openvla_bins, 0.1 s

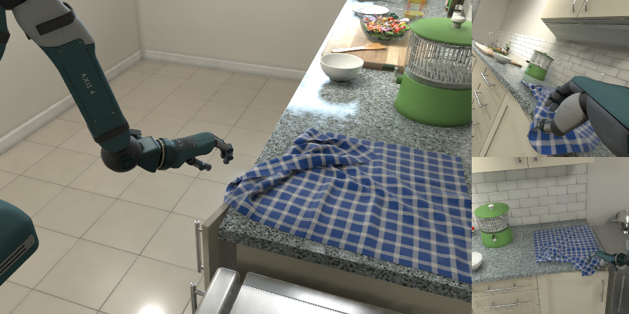R -47 10 996, 40 42 81, 84 -51 -15, 29, tips 15 25 124, 21 68 125, 4 69 125. Camera 1523, 1 -84 -55

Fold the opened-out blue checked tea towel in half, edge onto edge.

126 133 131 135 130 127 77 128 128 128 128 128 128 128 128 128
